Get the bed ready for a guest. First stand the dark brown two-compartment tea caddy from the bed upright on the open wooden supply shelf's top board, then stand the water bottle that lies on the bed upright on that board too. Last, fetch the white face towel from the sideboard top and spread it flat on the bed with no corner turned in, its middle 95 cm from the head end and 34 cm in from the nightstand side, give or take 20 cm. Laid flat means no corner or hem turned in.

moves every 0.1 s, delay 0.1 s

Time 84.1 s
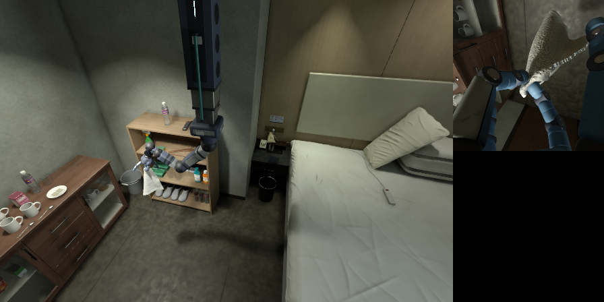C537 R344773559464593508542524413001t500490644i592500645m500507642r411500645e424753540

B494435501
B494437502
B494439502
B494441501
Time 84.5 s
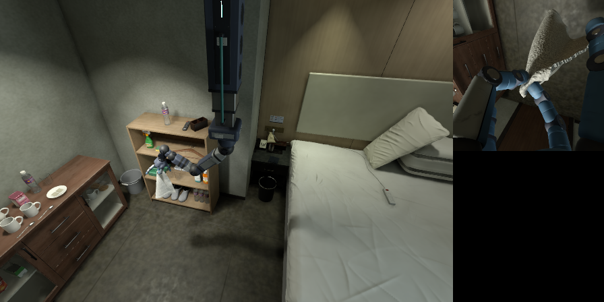C537 R371773550464593508542524413001t500490644i592500645m500507642r411500645e451753531

B495443501
B495446501
B495449501
B495452501
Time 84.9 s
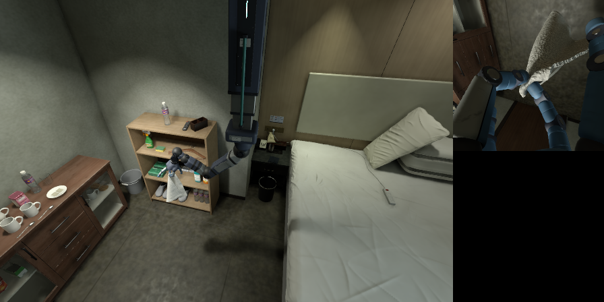C537 R395773543464593508543524413001t500490644i592500645m500507642r411500645e474753524

B496455501
B496458501
B496461501
B496464501
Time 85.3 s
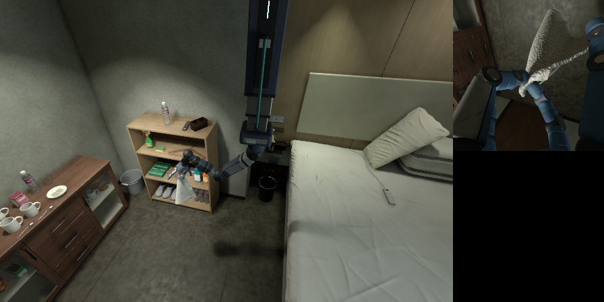C537 R414773537464593508543524413001t500490644i592500645m500507642r411500645e492753519

B497467501
B497471501
B498475501
B498478500
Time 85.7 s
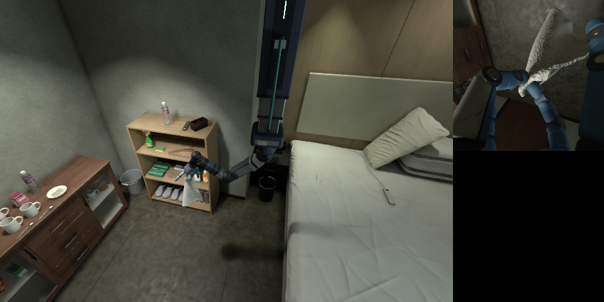C537 R427773532464593508543524413001t500490644i592500645m500507642r411500645e505753515

B498481500
B498485500
B499489500
B500493500
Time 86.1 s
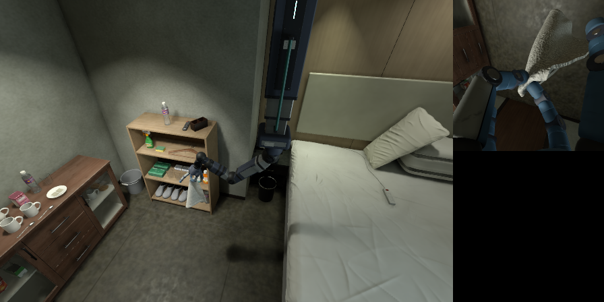C537 R435773530464593508543524413001t500490644i592500645m500507642r411500645e511753513

hold
hold
hold
hold
